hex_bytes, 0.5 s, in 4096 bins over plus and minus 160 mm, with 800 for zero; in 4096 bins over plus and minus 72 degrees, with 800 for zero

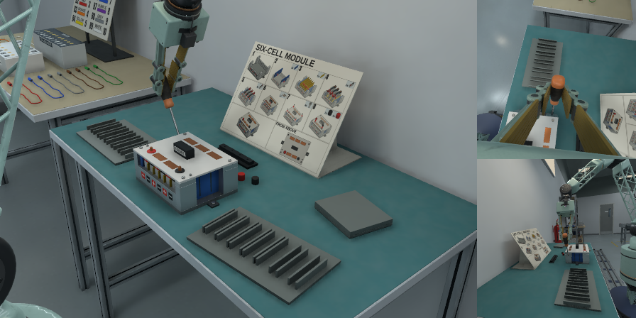R -201 453 1308, -27 90 33, 78 1 63, 29. Camera 668, 0 46 89, 100 0 0

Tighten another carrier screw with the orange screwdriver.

71C7F77047FE612803EB3
